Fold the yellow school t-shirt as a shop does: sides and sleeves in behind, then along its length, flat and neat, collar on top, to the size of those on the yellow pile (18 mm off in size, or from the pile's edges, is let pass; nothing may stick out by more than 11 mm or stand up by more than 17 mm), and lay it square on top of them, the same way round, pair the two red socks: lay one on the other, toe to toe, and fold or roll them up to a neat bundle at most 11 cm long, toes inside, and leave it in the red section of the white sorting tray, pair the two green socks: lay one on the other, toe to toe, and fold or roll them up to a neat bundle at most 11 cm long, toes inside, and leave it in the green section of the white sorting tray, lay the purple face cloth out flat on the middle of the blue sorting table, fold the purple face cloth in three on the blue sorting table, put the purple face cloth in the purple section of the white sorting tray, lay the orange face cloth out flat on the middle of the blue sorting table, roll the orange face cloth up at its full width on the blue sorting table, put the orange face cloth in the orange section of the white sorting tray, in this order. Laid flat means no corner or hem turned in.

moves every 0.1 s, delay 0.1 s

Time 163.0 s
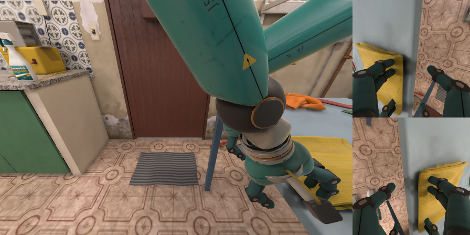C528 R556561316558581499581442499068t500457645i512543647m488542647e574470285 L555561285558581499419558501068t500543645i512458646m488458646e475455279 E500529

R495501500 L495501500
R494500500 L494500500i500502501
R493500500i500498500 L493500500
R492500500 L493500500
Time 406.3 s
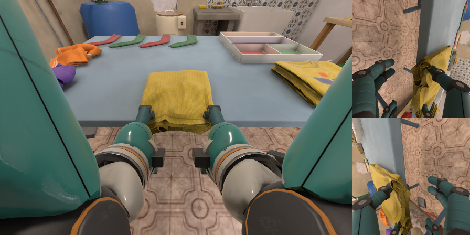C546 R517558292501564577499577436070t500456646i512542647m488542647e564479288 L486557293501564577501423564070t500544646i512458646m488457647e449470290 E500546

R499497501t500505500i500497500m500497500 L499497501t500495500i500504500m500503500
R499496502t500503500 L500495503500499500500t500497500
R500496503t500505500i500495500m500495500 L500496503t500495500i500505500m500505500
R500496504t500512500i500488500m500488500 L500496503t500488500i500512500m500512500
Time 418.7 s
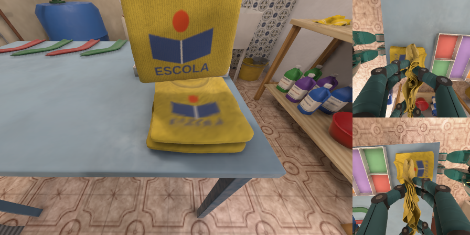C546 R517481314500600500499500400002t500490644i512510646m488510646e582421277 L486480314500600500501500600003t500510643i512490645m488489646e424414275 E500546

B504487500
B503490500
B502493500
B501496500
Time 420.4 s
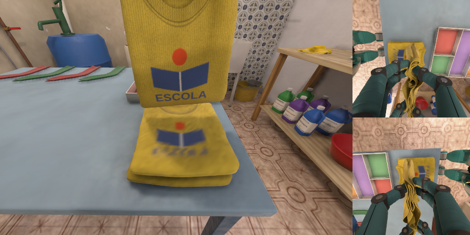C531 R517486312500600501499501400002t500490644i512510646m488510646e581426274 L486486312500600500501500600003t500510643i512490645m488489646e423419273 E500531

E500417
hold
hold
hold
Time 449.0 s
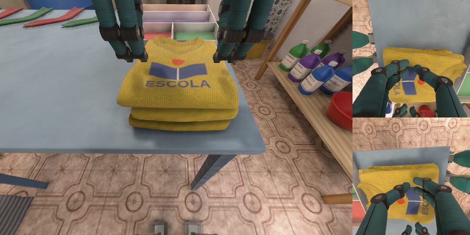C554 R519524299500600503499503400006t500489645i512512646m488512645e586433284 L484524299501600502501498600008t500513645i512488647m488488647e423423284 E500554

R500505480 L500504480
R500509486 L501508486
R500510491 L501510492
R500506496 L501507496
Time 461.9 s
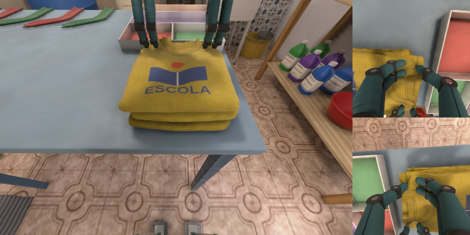C554 R521534334500600500498500400014t500485643i512516645m488516645e575449291 L485534335500600500501500600017t500517644i512482645m488484645e433444292 E500554

R500500497t500503500 L500500498i500503500m500503500
R500500498 L500500497t500497500i500503500
R500500498t500502500i500498500m500498500 L499500497i500503500m500502500
R500500498t500502500i500498500m500498500 L499500497t500497500i500503500m500502500
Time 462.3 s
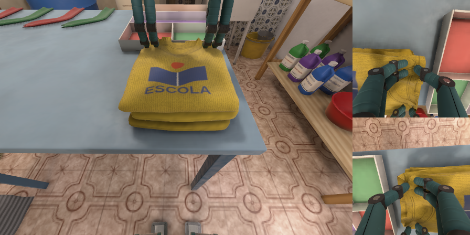C554 R521534333500600500498500400007t500488643i512513645m488513645e576448290 L485534334500600500501500600009t500513643i512486645m488487645e432443292 E500554

R499501497i500498500m500498500 L500500497i500503500m500503500
R499501497t500502500i500498500m500498500 L500500498t500497500
R500500497i500498500m500498500 L500501498i500502500m500503500
Rt500502499i500498500m500498500 Lt500497500i500502500m500503500
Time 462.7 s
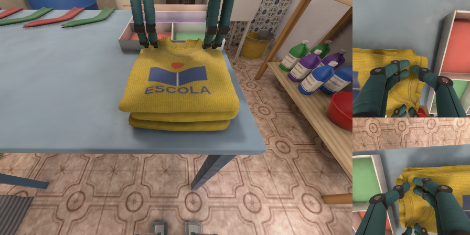C554 R520534332500600500498500400003t500490643i512510645m488511645e576448290 L485534333500600500501500600003t500510643i512489645m488490645e432443291 E500554

Rt500502499i500498500m500498500 Lt500497499i500503499
Rm500498500 Lm500503499
Rt500502500 Lt500498499i500503499
Ri500499500 Li500502500
Rm500499500 Lm500501500
Rt500502500i500498500m500498500 Lt500499500
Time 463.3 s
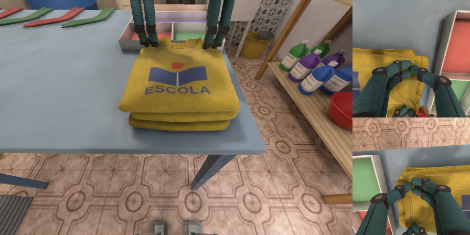C554 R520534332500600500498500400000t500493643i512508645m488507645e576448290 L485534333500600500501500600000t500507643i512493644m488494644e432443291 E500554

hold
Ri500498500 Lt500499500m500501500
Rt500502500i500498500m500498500 Lt500499500i500501500
hold
Ri500498499 Lt500499500m500501500
R500500501t500499500i500499500m500501500 L500500501t500501501i500499501m500499501
R500500503t500495501i500504501m500505501 L500500503t500506502i500494502m500494502
R500500503t500491502i500508501m500508501 L500500504t500509503i500492502m500491502
R500500503i500507501 L500501504t500509502
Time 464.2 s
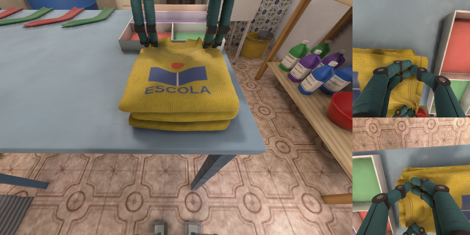C554 R520534332500600500498500400001t500491644i512509646m488509646e576448290 L485534334500600500501500600001t500509644i512491646m488491646e432443292 E500554

R500500503t500492501i500507501m500507501 L500501503t500508501i500493501m500493501
R500500503i500505501 L500500502t500504500i500496500
R499500503t500495500i500506500m500505500 L500500503t500505500i500494500m500495500
R499500503t500496500m500504500 L500500503i500496500m500496500
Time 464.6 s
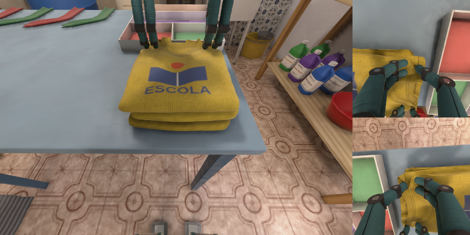C554 R521534334500600500498500400017t500482645i512516647m488516647e575448290 L485534335500600500501500600017t500518645i512484646m488484647e433444292 E500554

R500501503t500495500i500505500m500505500 L500500503t500505500i500494500m500495500
R501501503i500504500m500505500 L500500503m500496500
R501501504t500496500i500505500m500505500 L500500503t500505500i500495500m500495500
R500500504t500496500i500505500m500504500 L500500503i500496500m500496500
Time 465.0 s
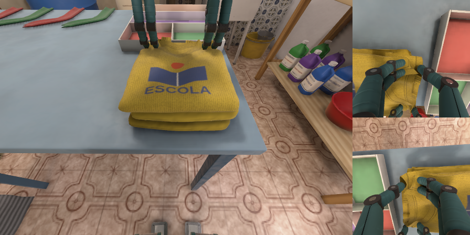C554 R521534335500600500498500400027t500477645i512521646m488521646e574449291 L485534336500600500501500600027t500523645i512479646m488479647e433445292 E500554

R500500504t500495500i500505500m500505500 L500500503t500505500i500495500m500495500
R500500503t500497500 L500501503m500496500
Lt500502500
L500500501
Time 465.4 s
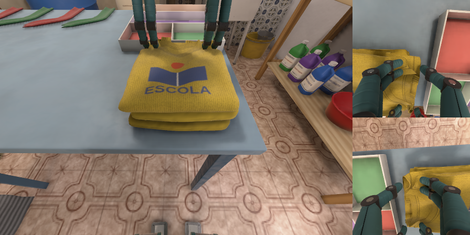C554 R520534336500600500498500400037t500472645i512526646m488526646e574450291 L485534338500600500501500600037t500528645i512474646m488474647e434445292 E500554

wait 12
Rt500502500i500498500m500498500 Lt500497500i500502500m500503500
R500500499i500499500 L500501499i500501500m500502500
R500500498m500499500 L500501497t500498500
R500500497t500504500i500496500m500496500 L500501496t500496500i500504500m500504500
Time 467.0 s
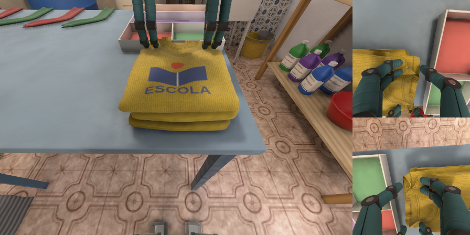C554 R520534336500600500498500400034t500474645i512526646m488525646e574449291 L485534337500600500501500600034t500526645i512475646m488475647e434445292 E500554

R500500496t500505500m500496500 L500500497t500497499i500501500m500502499
R500500496t500505500i500496500m500496500 L500500497t500499500m500501500
R500500497t500504500i500496500m500496500 L500500496t500496500i500504500m500504500
Rt500501500i500501500m500501500
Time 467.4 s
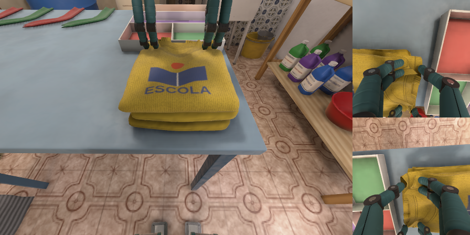C554 R520534335500600500498500400025t500479645i512521646m488521646e575449291 L485534336500600500501500600029t500523645i512477646m488478646e433444292 E500554

Rt500504499i500498500m500498500
R500501501t500507498i500496499m500495499 L500501501i500500501m500501500
R500501502t500507498i500495499 L500501502t500495498i500503499m500503499
R500502502t500505498i500495499m500495499 L500502503t500493498i500505499m500506499
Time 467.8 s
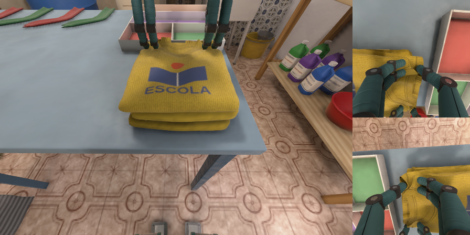C554 R520534335500600500498500400017t500484644i512518646m488518646e575449291 L485534336500600500501500600022t500519645i512480646m488481646e433445292 E500554

R500501503t500503499 L500501503t500493498
R500501503t500501500 L500501503i500504499m500504499
R500501503t500499501i500500501m500500501 L500501503t500498500i500502500
R500502503i500501501 L500502503t500500501m500501500
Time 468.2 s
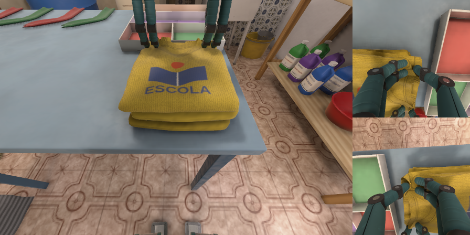C554 R520535336500600500498500400010t500488643i512515645m488514645e574450291 L485535337500600500501500600009t500512643i512485645m488486645e434445292 E500554

R500501503t500498502m500501501 L500501503t500502501i500500501m500500501
R500501503 L500501503t500502501m500499501
R500501503 L500501503
R500501503 L500502503t500501501
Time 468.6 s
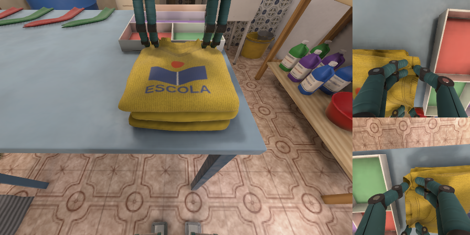C554 R521535337500600500498500400013t500485645i512516646m488516646e573451291 L485535338500600500501500600011t500513644i512485646m488486646e434446292 E500554

R500501503t500496500i500502500m500502500 L501501504t500501501
R500501503i500503501m500503500 L501501504i500499500
R500500500i500503501 L500500500
Rt500498500m500502500 Li500500501
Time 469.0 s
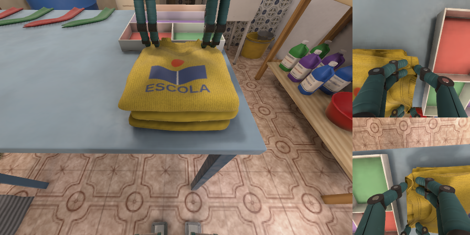C554 R521535338500600500498500400018t500482645i512518646m488518646e573451291 L485535339500600500501500600013t500515645i512484646m488485646e435447292 E500554

Ri500502501
L500501500
Rm500501501 Lm500501500
hold
hold
Ri500501500
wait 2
Rt500499500i500502500m500502500
R500500501501500500500 L500500501t500501500i500499500m500499500
R500500502 L500500502501500500500t500504500i500497500m500497500
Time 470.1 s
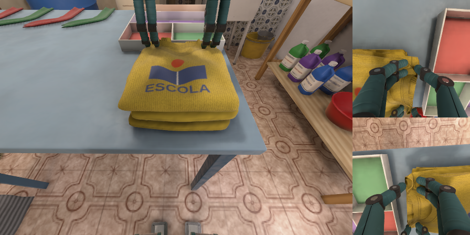C554 R520535338500600500498500400021t500480645i512519647m488519647e573451291 L485535339500600500501500600012t500515645i512485647m488486646e435447292 E500554

R500500503501500500500 L500500504502500500500t500505500i500496500m500496500
R500500503502500500500 L500500504502500500500m500496500
R500500503 L499499504i500497500m500497501
R501501504 L500500504501500500500
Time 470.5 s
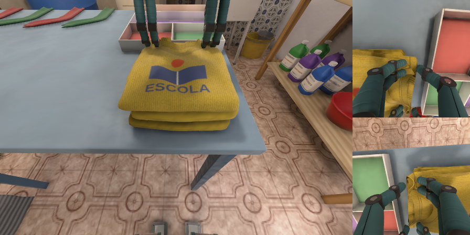C554 R521535339500600502498502400023t500480645i512520647m488520647e573450291 L485535340500600502501498600021t500519645i512481647m488481646e435446292 E500554

R501501504m500499500 L500501504
R501501504i500499500 L500501503
R501500504 L500500503i500501500
R500500504m500498500 L500501504m500502499
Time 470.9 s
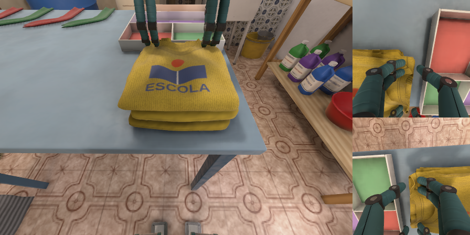C554 R521535340500600502498502400023t500480645i512520647m488521647e572451291 L485535342500600503501497600023t500520645i512480647m488479647e435447292 E500554

R500500504 L500501504
R500501504 L500501504m500503499
R500501504m500498500 L501501503
R500501504 L501501503m500503499
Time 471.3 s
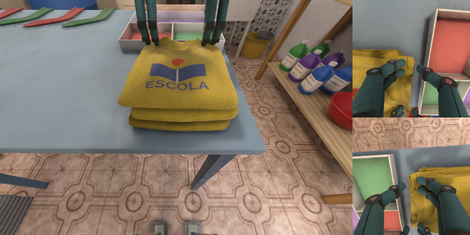C554 R521535342500600502498502400023t500480645i512519647m488520647e571452292 L485535343500600503501497600022t500520645i512481647m488479647e436448293 E500554

R500501504m500497499 L500501503
R500501504 L500501503m500503499
R501500504 L500501503
R501500504 L499501504m500503500
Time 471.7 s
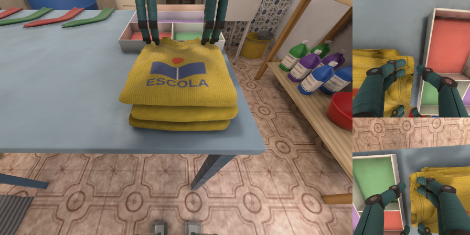C554 R521535343500600502498502400022t500480645i512519647m488519647e571452292 L485535344500600503501497600022t500520645i512481647m488481646e437449293 E500554

R501500504 L499501504
R500500504 L500500504
R500500505 L500500504
R499500505m500499500 L500500504
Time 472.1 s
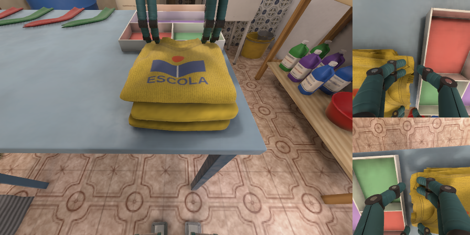C554 R521535345500600502498502400022t500480645i512519647m488518646e570453292 L485535346500600503501497600021t500520645i512481647m488482646e438449293 E500554

R499500504 L500500504m500501500
R500500504m500501500 L501500504
R501500504 L501500504
R500500503 L501501503m500499500
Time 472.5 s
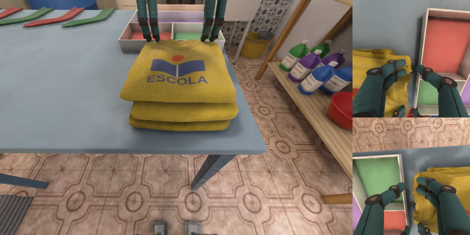C554 R521535347500600502498502400021t500480645i512519647m488518646e569454292 L485535347500600503501497600021t500520645i512481647m488483646e439450293 E500554

R500500503 L500501503m500498500
L500501502
R500500501 L500499502
R500498502 L500497503
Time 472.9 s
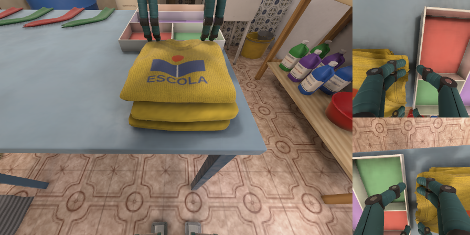C554 R521535348500600502498502400022t500480645i512519647m488519646e568454292 L485535348500600503501497600021t500520645i512481647m488481646e440451293 E500554

R500496503 L499495504
R500493504 L499492504
R500491503 L500490504
R500490501 L500490501
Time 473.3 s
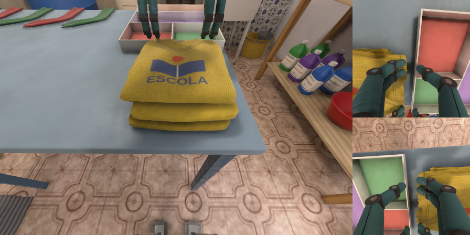C554 R521533349500600502498502400022t500480645i512519647m488519646e567453292 L485532350500600503501497600022t500520645i512481647m488481646e440450293 E500554

R500490499 L500491498
R500490496 L499491496
R500490494 L499490494
R501490493 L499490492
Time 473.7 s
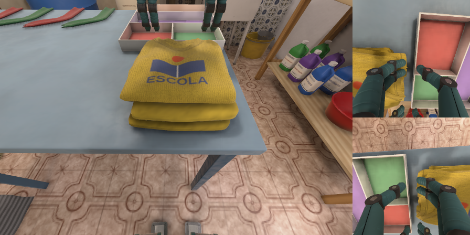C554 R521529349500600502498502400022t500480645i512519647m488519646e568451292 L485529349500600503501497600022t500520645i512481647m488481646e439448293 E500554

R501491492 L499491491
R501492491 L499492491
R500493490 L499493491
R500494491 L499495491
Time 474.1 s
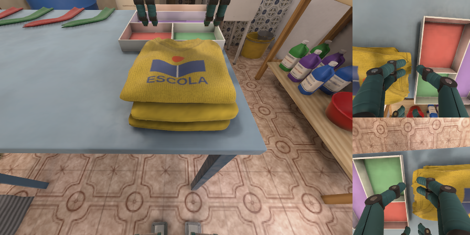C554 R522525345500600503498503400022t500480645i512519647m488519646e572446291 L484524345500600503501497600022t500520645i512481647m488481646e435442292 E500554

R499496493 L499496493
R500498496 L499498496
hold
hold
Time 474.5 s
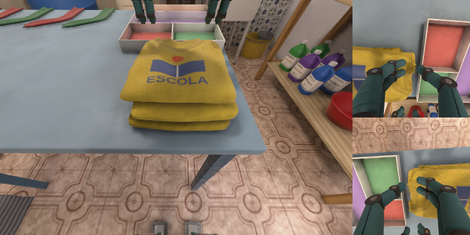C554 R522523342500600503498503400022t500480645i512519647m488519646e573445290 L484523343500600503501497600022t500520645i512481647m488481646e433441291 E500554

hold
R499500493t500499500i500501500m500501500 L500500494t500501500i500499500m500499500
R499500485501499500500 L500500486501500500500
R500499477502499500500 L500500478t500501500
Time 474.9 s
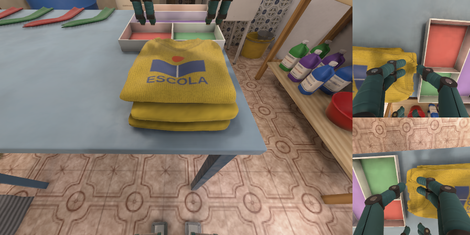C554 R521523339500600503499503400023t500479645i512520647m488519646e575444290 L484523340500600503501497600023t500520645i512481647m488480646e432439291 E500554

R500500472502500500500 L501501472501501500500
R499501470 L501501470501501500500
R498501470501500500500 L501501470502500500500
R498501470502500500500 L501501469e492484494
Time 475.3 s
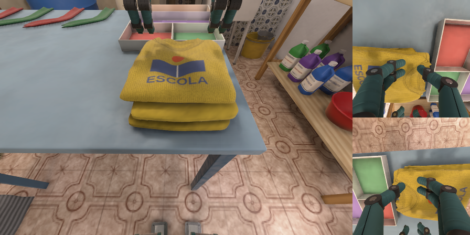C554 R521523327500600506499506400024t500479645i512520647m488519646e581440287 L484524328500600506502494600024t500521645i512480647m488480646e427434289 E500554

R499502469e508489495 L501499467501500499500e493484493
R499501468501500500500 L500499467501500499500
R499499469502500500500 L500498468502500500500
R498501468502500500500 L501500467502500500500
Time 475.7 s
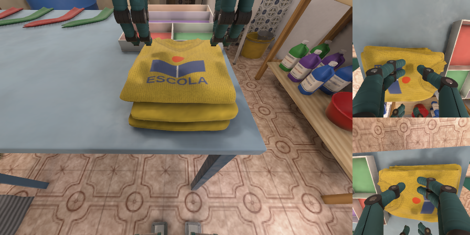C554 R520523314500600509499509400024t500479645i512520647m488519646e585435285 L484523314500600509502491600024t500521645i512480647m488480646e424427286 E500554

R498502467503500500500 L502500468503500500500
R498502467503500500500 L501501468503500500500
R498502467503500500500 L500502467503500500500
R499503468503500500500 L500502468502500500500
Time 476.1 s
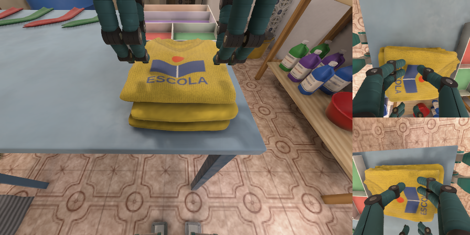C554 R519524300500599514499514401024t500479645i512520647m488519646e586433284 L484524300501599514502486599024t500521645i512480647m488480646e424422284 E500554

R500505470502500500500e496496500 L501503469502500500500e508491498
R501506475501500500500 L501506474502500500500
R501507479501500500500 L501508480
R501507484 L500508485
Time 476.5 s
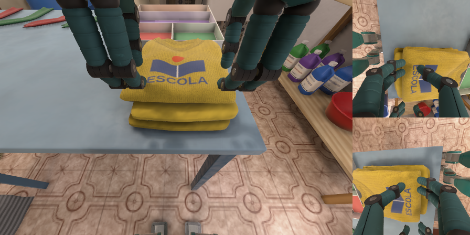C554 R519527288500599517499517401024t500479645i512520647m488520646e584433285 L485526289501599517501483599024t500521645i512480647m488480646e427420284 E500554

R502507490 L500506489
R501504495 L500504494
hold
R500500500
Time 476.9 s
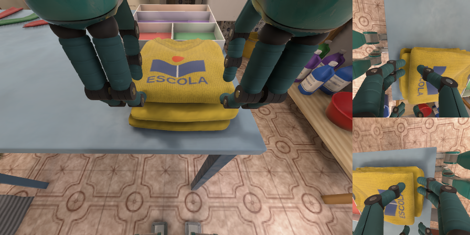C554 R520528285500599517499517401024t500479645i512520647m488520646e584434285 L485528286501599516501484599024t500521645i512480647m488480646e428421284 E500554

R500500500
hold
R499501500 L499502500
R499503500 L499504501
R499505501 L498505501
R500506501499500500500 L498506500
